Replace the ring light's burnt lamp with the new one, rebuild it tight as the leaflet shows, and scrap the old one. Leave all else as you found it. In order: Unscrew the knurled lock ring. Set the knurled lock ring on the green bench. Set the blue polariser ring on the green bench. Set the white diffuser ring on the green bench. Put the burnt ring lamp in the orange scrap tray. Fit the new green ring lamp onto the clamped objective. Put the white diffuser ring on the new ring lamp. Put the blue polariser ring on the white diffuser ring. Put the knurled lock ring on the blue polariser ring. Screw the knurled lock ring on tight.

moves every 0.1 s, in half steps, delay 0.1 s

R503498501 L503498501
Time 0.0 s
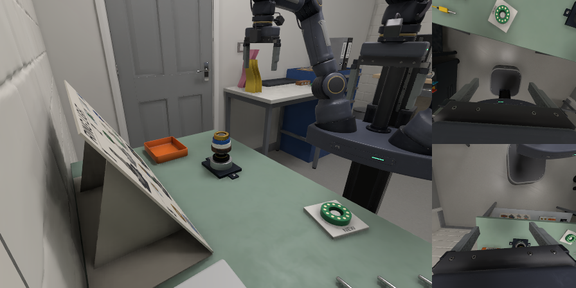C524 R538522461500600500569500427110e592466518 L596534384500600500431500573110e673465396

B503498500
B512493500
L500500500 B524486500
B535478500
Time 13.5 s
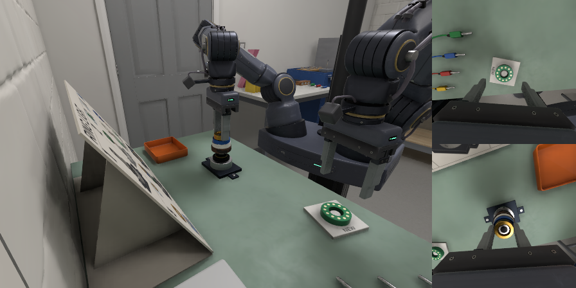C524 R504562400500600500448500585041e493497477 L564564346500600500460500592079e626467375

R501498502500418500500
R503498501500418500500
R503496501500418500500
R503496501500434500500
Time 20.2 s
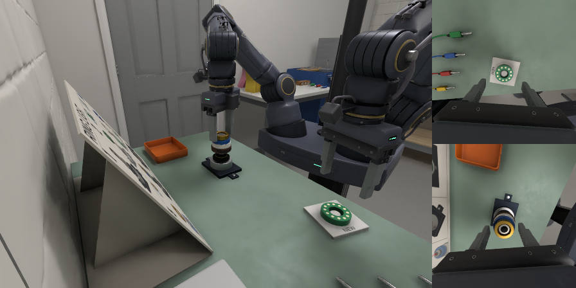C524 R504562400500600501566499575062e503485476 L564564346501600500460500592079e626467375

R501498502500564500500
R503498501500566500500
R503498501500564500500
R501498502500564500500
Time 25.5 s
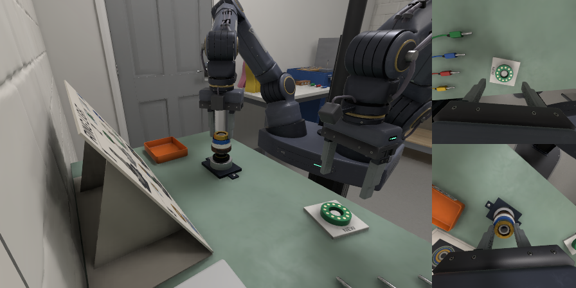C524 R505562400500600500597500476041e511478474 L564564346500600500460500592079e626467375

R501498502500418500500
R501498502500416500500
R501498502500420500500
R501498502500420500500
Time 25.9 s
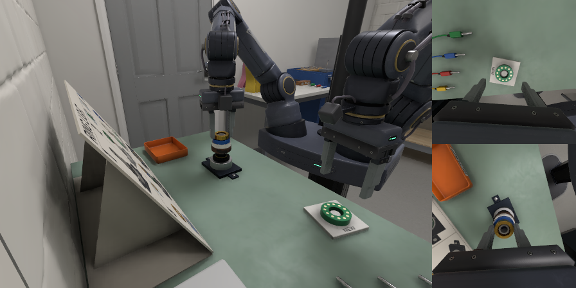C524 R504562400500600501595500531041e508480475 L564564346501600500460500592079e626467375

R501498502500418500500
R501498502500416500500
R501498502500416500500
R501498502500420500500
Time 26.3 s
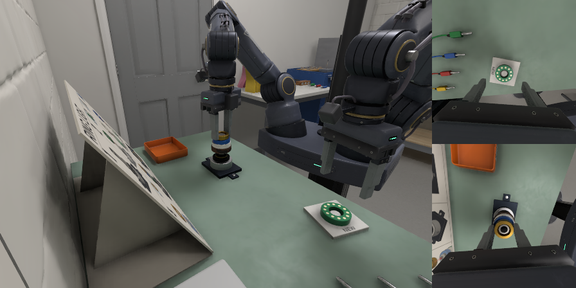C524 R504562400500600501562500578041e505482475 L564564346500600500460500592079e626467375

R501498502500418500500
R503498501500418500500
R503498501500418500500
R503498501500420500500
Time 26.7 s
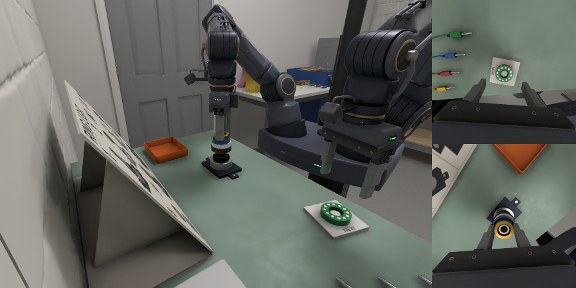C524 R504562400499600500503500600041e502485476 L564564346501600500460500592079e626467375

R503498501500418500500
R501498502502418499500
R501498502502418499500
R501498502500426500500
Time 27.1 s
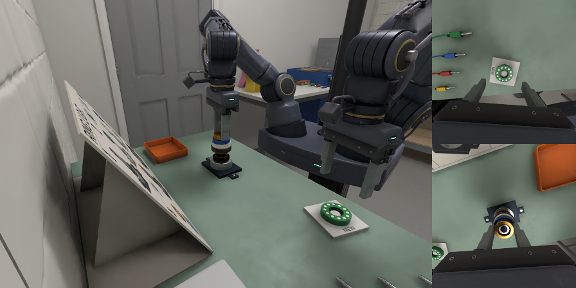C524 R504561400500600500448500585041e499489477 L564564346500600500460500592079e626467375

R501498502500454500500
hold
hold
R501498502500500500500
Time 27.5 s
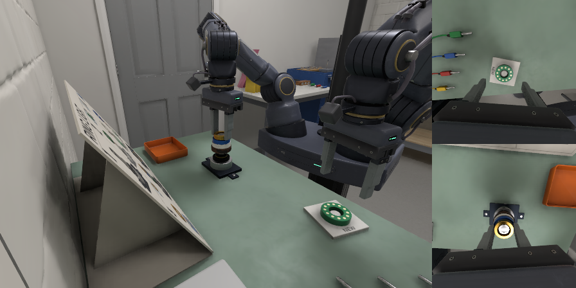C524 R504561400500600500431500573041e498490477 L564564346501600500460500592079e626467375

hold
hold
R501496502
hold
R501498502
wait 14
R503498501499500498500
hold
hold
R503498501497500499521
hold
hold
hold
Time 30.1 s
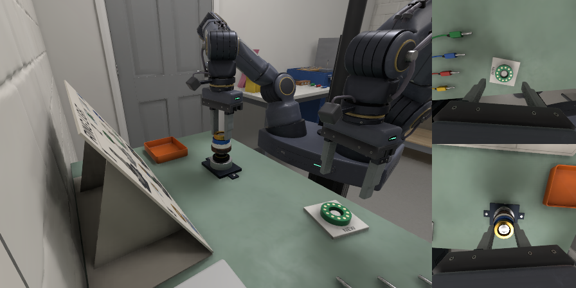C524 R504561400500600500431500573041e498490477 L564564346501600500460500592079e626467375

hold
hold
hold
R501500502500500500500
hold
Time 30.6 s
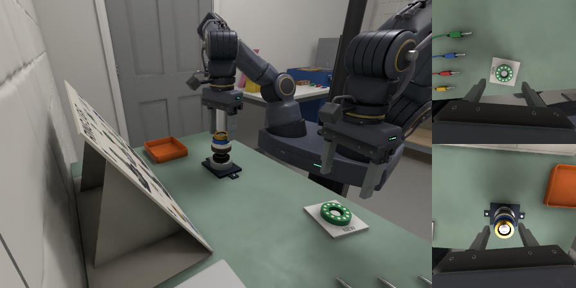C524 R505562400500600499431500573062e498490477 L564564346501600500460500592079e626467375

hold
R501498502
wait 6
R501498502500500500495
hold
hold
hold
R501500502500500500495
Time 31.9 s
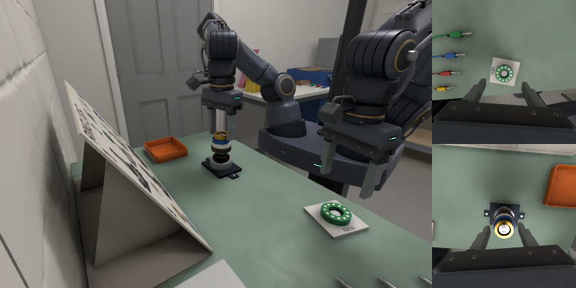C524 R504561400500600500431500573057e498490477 L564564346501600500460500592079e626467375

hold
R501500502500500500495
hold
R503498501500500500495
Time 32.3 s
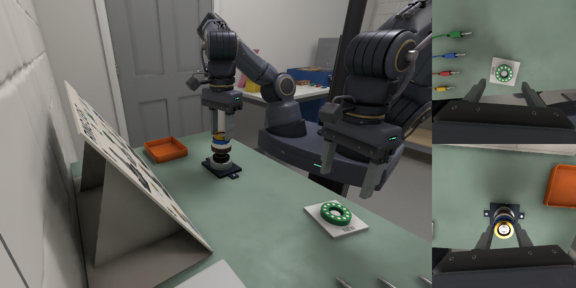C524 R504562400500600500431501573047e498490477 L564564346501600500460500592079e626467375

hold
R501498502500500500495
hold
R503498501500500500495
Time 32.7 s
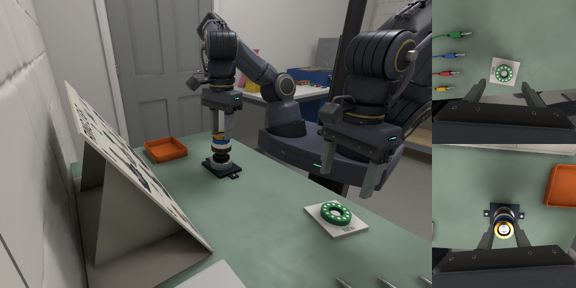C524 R504562400500600500431500573041e498490477 L564564346501600500460500592079e626467375

hold
hold
hold
hold
R501498502
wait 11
R501498502500496500500
R501498502498484501500
R501498502498474501500
R501498502500468500500
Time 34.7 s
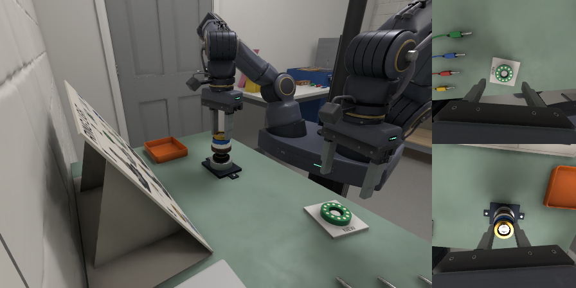C524 R504562400500600500426500568041e497491477 L564564346501600500460500592079e626467375

R501498502500468500500
R501498502500468500500
R501498502500468500500
R501498502500466500500
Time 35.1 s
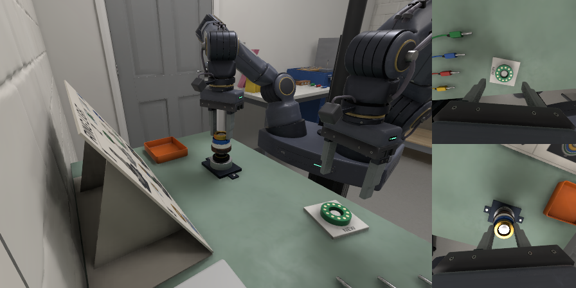C524 R504562400500600500415500552041e496492477 L564564346501600500460500592079e626467375

R501498502500466500500
R501498502500472500500
R501498502500484500500
hold
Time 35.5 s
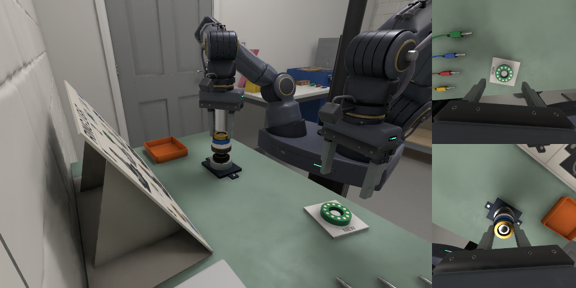C524 R504562400500600500405500530041e495493477 L564564346500600500460500592079e626467375

hold
R501498502500500500522
hold
hold
hold
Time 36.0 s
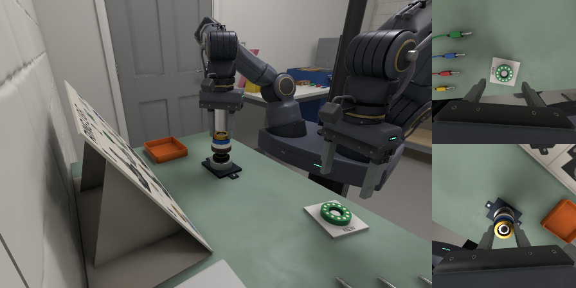C524 R504562400500600500404500529042e495493477 L564564346501600500460500592079e626467375

hold
hold
hold
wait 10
R501500502500508500500
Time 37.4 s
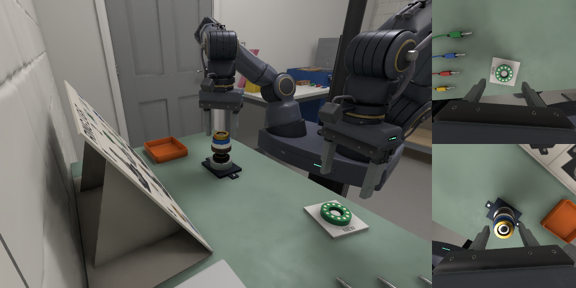C524 R504561400500600500404500529063e495493477 L564564346501600500460500592079e626467375

R501500502500530500500
R503498501500552500500
R503498501500566500500
R501498502500566500500
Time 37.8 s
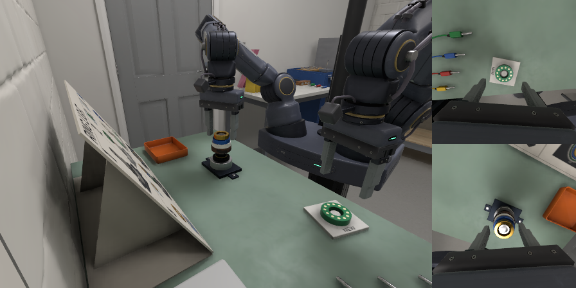C524 R505562400500600500417500556063e497491477 L564564346501600500460500592079e626467375

R501498502500566500500
R501498502500566500500
R501498502500566500500
R501498502500566500500
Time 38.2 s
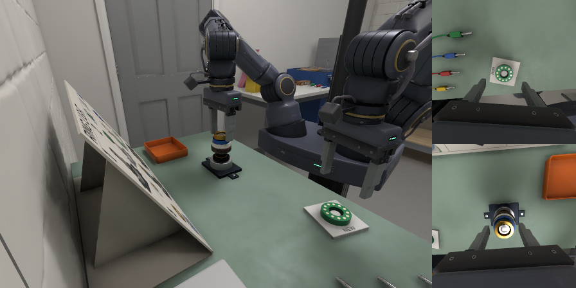C524 R504562400501600500447501585063e499488477 L564564346501600500460500592079e626467375

R501498502500566500500
R501500502500564500500
R501498502500564500500
R501498502500566500500
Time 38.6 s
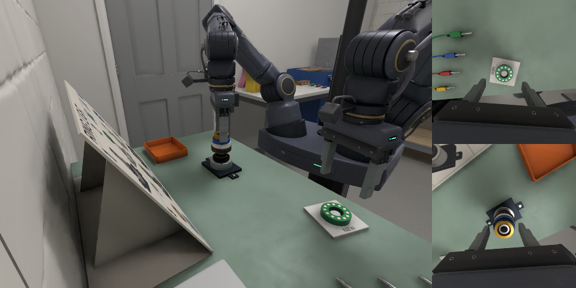C524 R504562400500600500497500600063e503484476 L564564346501600500460500592079e626467375

R501498502500564500500
R501500502500566500500
R501498502500566500500
R501498502500566500500
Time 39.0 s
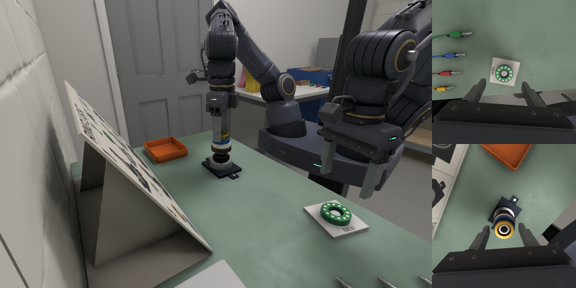C524 R504562400500600499536500593063e506482476 L564564346501600500460500592079e626467375

R501498502500566500500
R503498501500564500500
R503498501500564500500
R501500502500566500500
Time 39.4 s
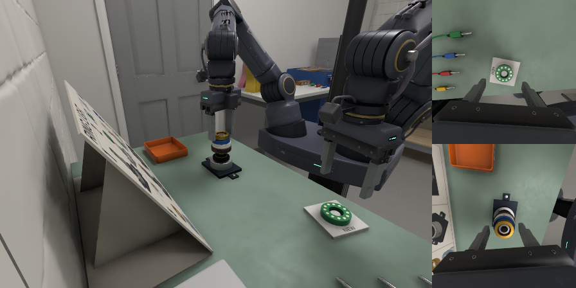C524 R504561400500600499578500563063e509478475 L564564346501600500460500592079e626467375

R501500502500566500500
R501498502500566500500
R503498501500564500500
R501498502500564500500
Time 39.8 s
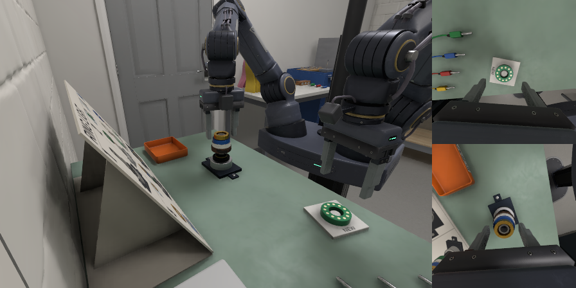C524 R504562400500600499598500521063e512476474 L564564346501600500460500592079e626467375

R501498502500566500500
R501498502500566500500
R501498502499556498500
R501498502499534498500
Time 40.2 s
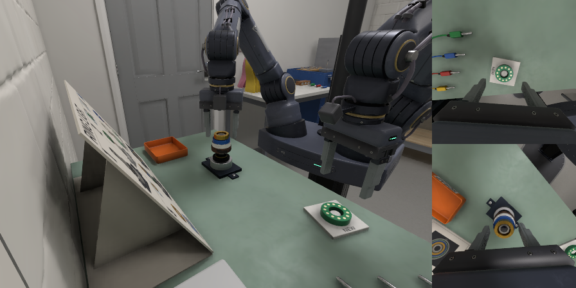C524 R505561400500600499597500477063e515475473 L564564346501600500460500592079e626467375

R499500503500512500500
hold
hold
R503498501
hold
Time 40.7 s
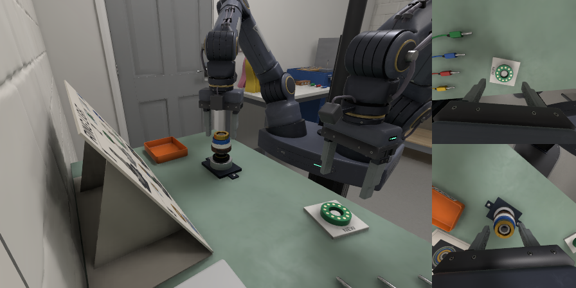C524 R504562400500600500596500471063e515475473 L564564346501600500460500592079e626467375

hold
hold
R501498502500500500495
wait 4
R501500502500500500495
hold
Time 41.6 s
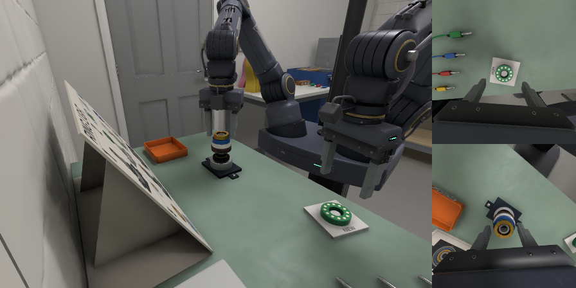C524 R504561400500600500596500471058e515475472 L564564346501600500460500592079e626467375

R501498502500500500495
R501498502
R501498502498500501495
hold
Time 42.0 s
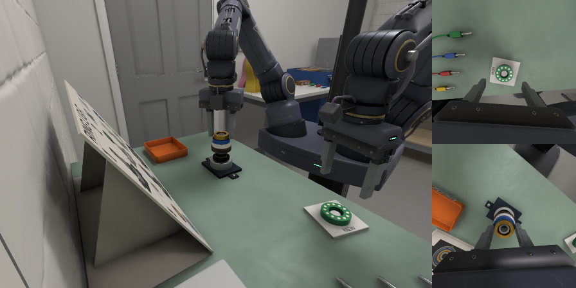C524 R504562400500600500596500471043e515474473 L564564346501600500460500592079e626467375

R501498502500500500495
hold
R501498502500500500495
hold
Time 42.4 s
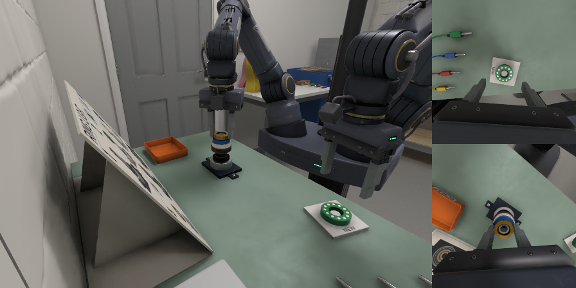C524 R504562400500600499596500471041e515474472 L564564346501600500460500592079e626467375

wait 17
R501498502500490500500
R501498502500460500500
R501498502500432500500
R501498502500418500500
R501498502500416500500
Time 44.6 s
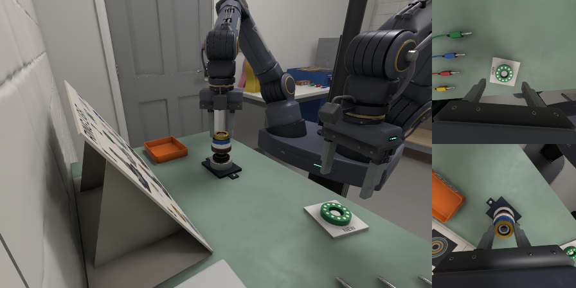C524 R504562400500600499600500496041e514475473 L564564346501600500460500592079e626467375

R501498502498416501500
R499498503498414501500
R499498503498414501500
R499498503501416502500
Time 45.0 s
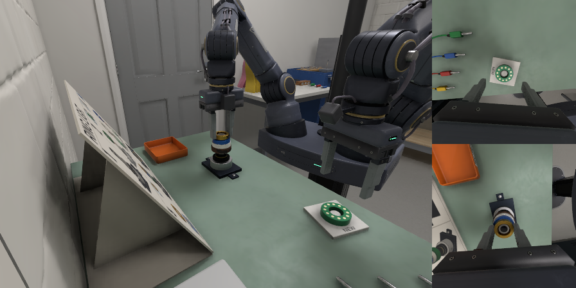C524 R505561400501600499580500559041e510478474 L564564346500600500460500592079e626467375

R501498502499418503500
R500498500498416501500
R500498500498414501500
R501498502498414501500
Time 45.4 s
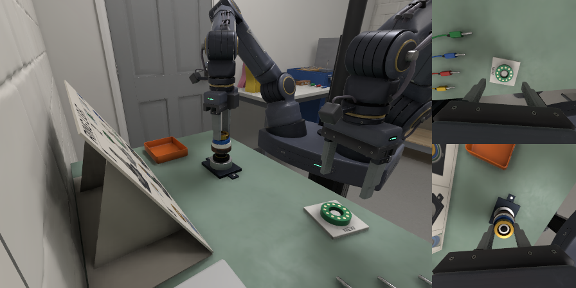C524 R505561400501600500541500591041e508480475 L564564346500600500460500592079e626467375

R501498502498416501500
R501498502498416501500
R501498502498414501500
R501498502498414501500
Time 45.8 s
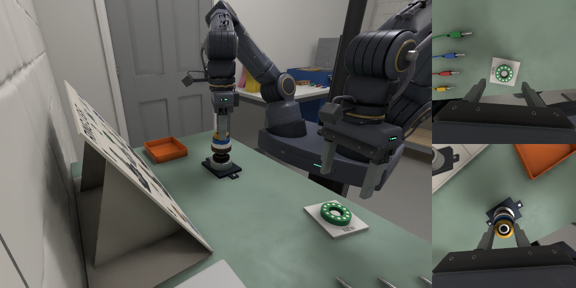C524 R505561400501600500482500598041e505482476 L564564346500600500460500592079e626467375

R501498502498416501500
R501498502498416501500
R501498502500414500500
R501498502500416500500
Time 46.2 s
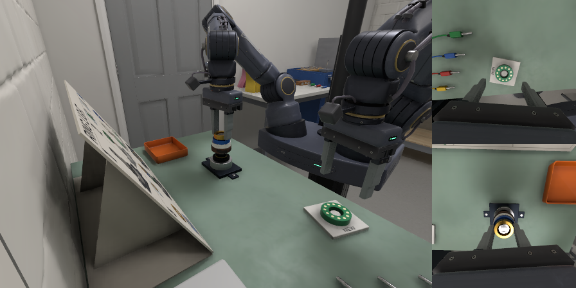C524 R505561400500600500425500566041e501486477 L564564346500600500460500592079e626467375

R501498502500424500500
R501498502500454500500
hold
hold
